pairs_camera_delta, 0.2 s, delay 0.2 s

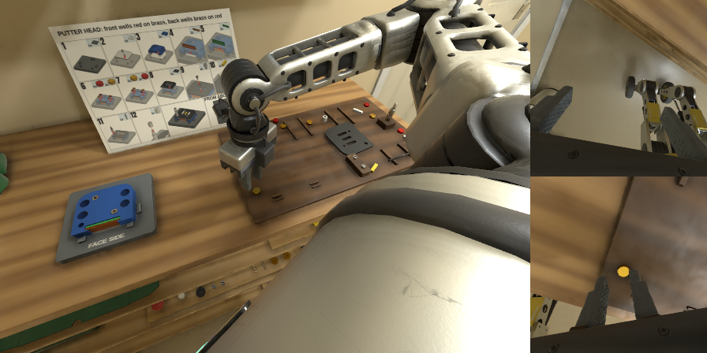R -29 5 470, -1 63 78, 58 -63 52, 27. L -434 221 88, 0 63 78, 77 -50 40, 110. Base. Head -44 51. Camera 431, 0 -63 -78

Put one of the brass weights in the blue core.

R: position x=+7 y=+4 z=+9 rotation rx=+0.0 ry=+1.8 rz=+1.6 grip=+2 | L: position x=+0 y=+0 z=+0 | base forward=+0 left=+0 turn_left=+0.0 | head pan=+0.2 tilt=-0.1
